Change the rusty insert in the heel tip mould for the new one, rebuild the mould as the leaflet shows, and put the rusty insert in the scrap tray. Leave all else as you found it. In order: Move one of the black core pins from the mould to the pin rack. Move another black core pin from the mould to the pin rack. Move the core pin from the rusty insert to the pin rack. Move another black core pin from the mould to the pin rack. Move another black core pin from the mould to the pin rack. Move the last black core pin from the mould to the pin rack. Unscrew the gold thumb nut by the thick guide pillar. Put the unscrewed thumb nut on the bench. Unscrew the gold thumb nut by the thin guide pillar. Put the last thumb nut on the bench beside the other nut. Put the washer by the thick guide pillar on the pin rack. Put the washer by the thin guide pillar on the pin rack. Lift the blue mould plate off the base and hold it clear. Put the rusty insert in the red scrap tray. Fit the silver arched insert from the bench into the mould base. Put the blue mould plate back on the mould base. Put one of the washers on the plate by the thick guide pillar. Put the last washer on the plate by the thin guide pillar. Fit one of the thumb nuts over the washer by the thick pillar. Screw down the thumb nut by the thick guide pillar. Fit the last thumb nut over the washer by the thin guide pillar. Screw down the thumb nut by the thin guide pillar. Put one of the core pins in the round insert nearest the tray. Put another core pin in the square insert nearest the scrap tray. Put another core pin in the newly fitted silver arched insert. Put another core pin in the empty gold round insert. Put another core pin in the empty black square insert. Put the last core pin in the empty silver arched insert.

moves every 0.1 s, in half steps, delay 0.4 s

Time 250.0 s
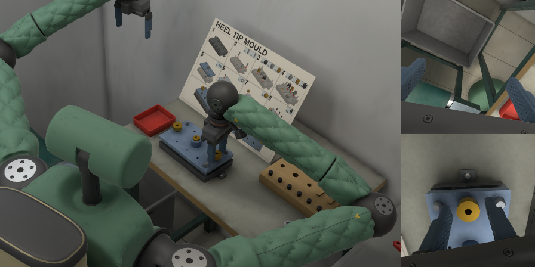C541 R529801568501600499436500423045e627784501 L458771686500600499584500445110e356766631

hold
hold
hold
hold
hold
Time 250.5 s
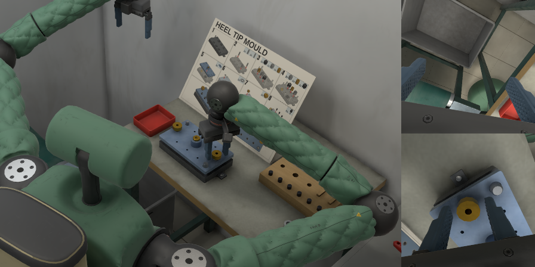C541 R529801568500600498409500459045e627782501 L458771686500600499584500445110e356766631

hold
R502496496500500500496
hold
R499498497500500500496
R499498497500500500496
R501498498500500500496
R501496498500500500496
R499498497500500500496
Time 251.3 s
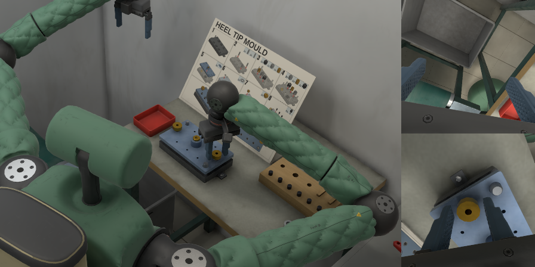C541 R529801568500600498409500459040e627782501 L458771686500600499584500445110e356766631

R500498496500500500496
R502498496502500501496
R501498498502500501496
hold
R499498497501500498496
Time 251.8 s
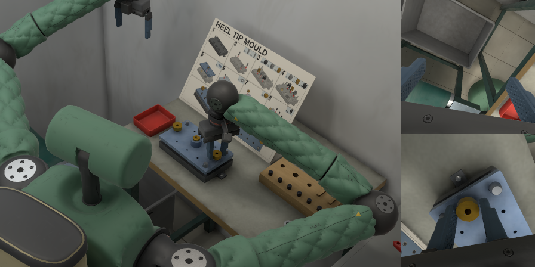C541 R529801568501600498409499459030e627782501 L458771686500600499584500445110e356766631

hold
R501498498500500500505
R502498496
hold
hold
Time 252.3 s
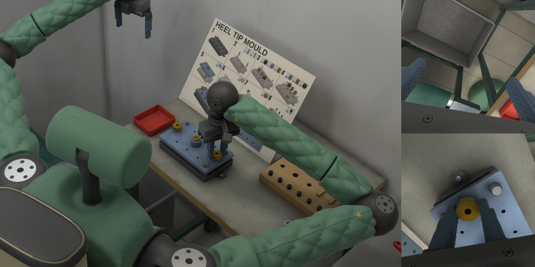C541 R528801568501600498409500459029e627782501 L458771686500600499584500445110e356766631

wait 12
R499496497500482500500
R499496497500450500500
R501498498500428500500
R501498498500422500500
R501496498501418503500
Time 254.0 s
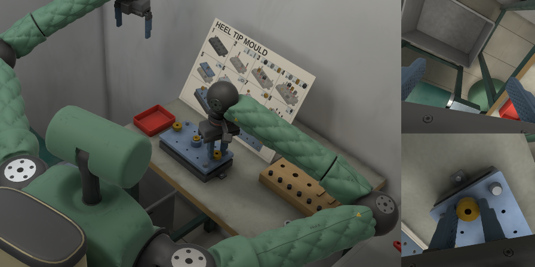C541 R529801568501600498409500458029e627782501 L458771686500600499584500445110e356766632

R501496498501418503500
R502498496502420501500
R501498498500420500500
R501498498500420500500
R501496498500420500500
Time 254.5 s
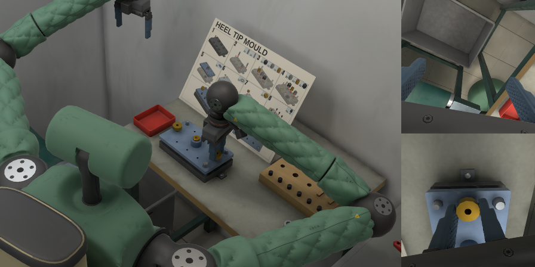C541 R528801568501600499449499414029e626785502 L458771686500600499584500445110e356766631

R501496498502420501500
R499496497502420501500
R500498496502418501500
R500498496500418500500
R499498497500420500500
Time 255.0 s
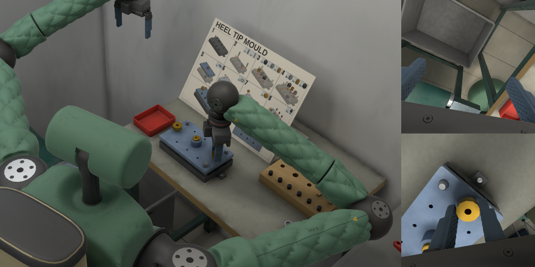C541 R528801568501600499528499404029e625790503 L458771686500600499584500445110e356766632

R499496497499420502500
R501496498499420502500
R501496498502418501500
R501498498502420501500
R500498496500418500500
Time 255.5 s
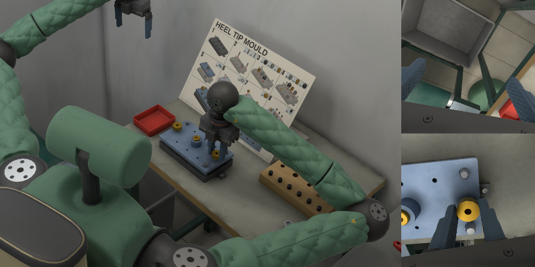C541 R528801568500600500586500449029e624793504 L458771686500600499584500445110e356766631

R500498496500420500500
R501496498502438501500
R501496498499470502500
R499496497500492500500
R499498497
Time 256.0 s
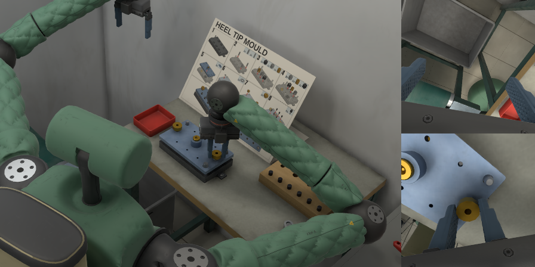C541 R528801568499600500598501522029e623796505 L458771686500600499584500445110e356766631

hold
hold
Re502494496
R499496497e505486496
Re505486496
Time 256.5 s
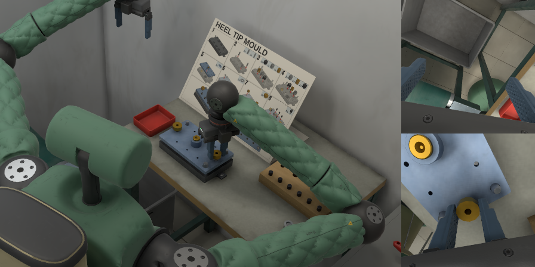C541 R528801568499600500591501541029e623796505 L458771686500600499584500445110e356766631

R499496497e505488496
R499492497e505484496
Re504486497
R499494497e504486497
Re505486496
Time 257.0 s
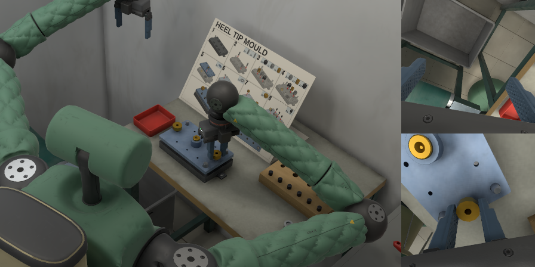C541 R528801568499600500591501541029e624793504 L458771686500600499584500445110e356766631

R500494496
R500494496e503486495
R499498497e499508502
hold
hold
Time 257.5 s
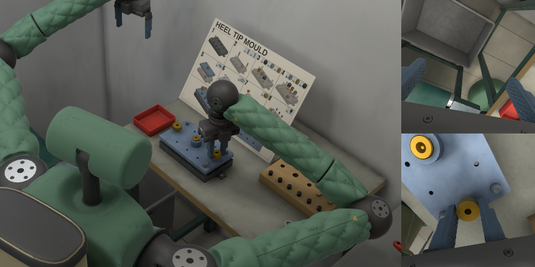C541 R528800568499600500591501541029e626787503 L458771686500600499584500445110e356767632

hold
hold
hold
hold
hold
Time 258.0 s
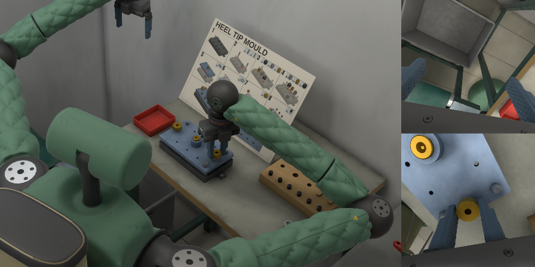C541 R528800568499600500591501541029e626787503 L458771686500600499584500445110e356767632

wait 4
R500500496
hold
R499500497
R499500497
hold
hold
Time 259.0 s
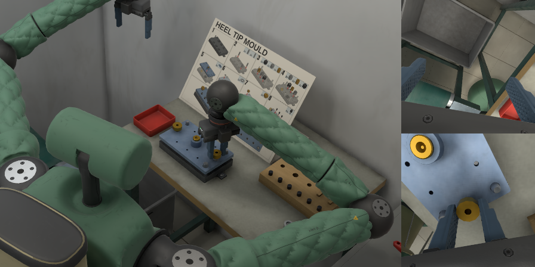C541 R528801568499600500591501541029e626787503 L458771686500600499584500445110e356767632

hold
R499498497500500500516
hold
hold
R499496497
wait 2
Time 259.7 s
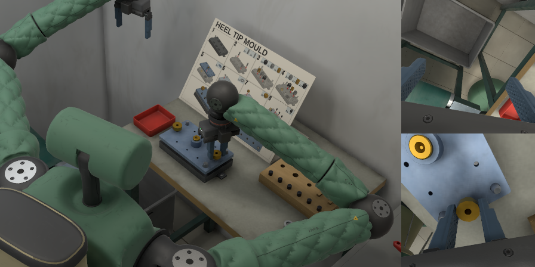C541 R528801568499600500591501541029e626788503 L458771686500600499584500445110e356767632

hold
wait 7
R502500496500500500492e502496496
R502500496500500500460e505486491
R502500496500500500461 Le511502506
hold
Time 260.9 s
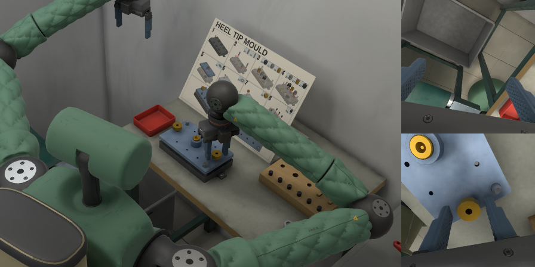C541 R528801568499600500591501541045e626788503 L458771686500600499584500445110e356767632

R499498497
hold
hold
hold
hold
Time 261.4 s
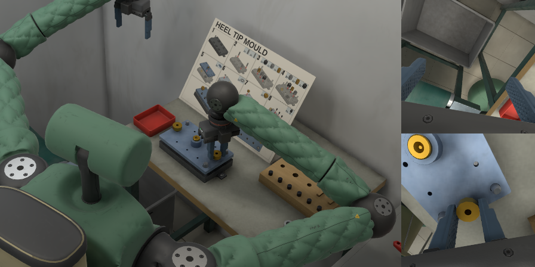C541 R528801568499600499591501541029e626785502 L458771686500600499584500445110e356767632

R500496496e502496496
R500494496e505482496
R500492496e505474494
R500498496e495516504
hold
L500498496
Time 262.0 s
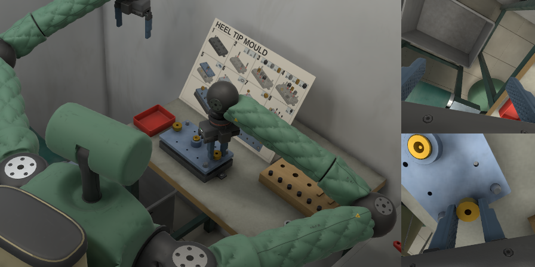C541 R528801568499600500591501541029e627783501 L458771686500600499584500445110e356767632

hold
hold
hold
hold
R499498497
hold
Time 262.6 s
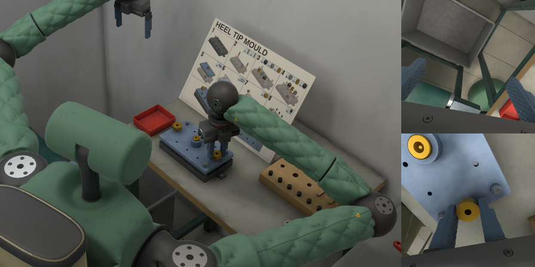C541 R528801568499600500591501541029e627784501 L458771686500600499584500445110e356766632

hold
R499496497
hold
R499494497
hold
R499492497
hold
R499490497
hold
R501494498
R501494498
R501494498
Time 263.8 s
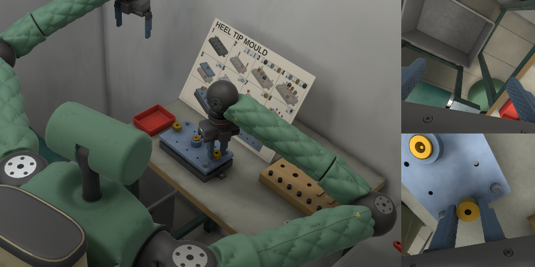C541 R528801568499600499591501541029e626783502 L458771686500600499584500445110e356766631

R500494496
R500492496
R501492498
R501490498
R501490498
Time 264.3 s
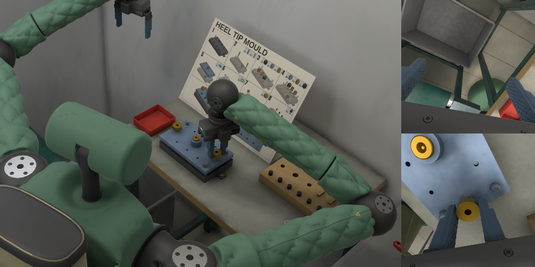C541 R528800568499600499591501541029e626783502 L458771686500600499584500445110e356766632

R499490497
hold
hold
hold
R502494496502502501500e503496495
